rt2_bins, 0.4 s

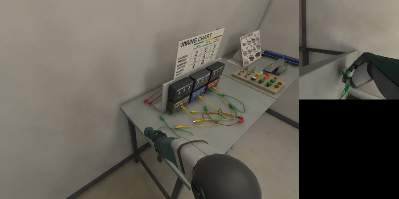R 253 648 27, 63 35 -69, -49 87 0, 2, tips 15 35 124, 16 60 125, 7 45 63. Base. Head 60 41. Camera -18 246 708, 37 65 -66, 87 -50 0

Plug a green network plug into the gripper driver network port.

0 132 134 125 128 128 126 255 128 128 128 128 128 128 128 128 128 128 128 128 128 128
